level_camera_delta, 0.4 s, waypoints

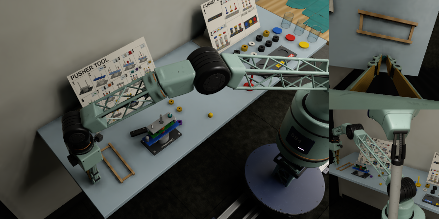R -297 1172 618, 0 100 0, 66 0 -75, 19. Base. Camera 1197, 0 77 64, 100 0 0

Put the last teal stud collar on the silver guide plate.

R500497500500500500481 B500500500
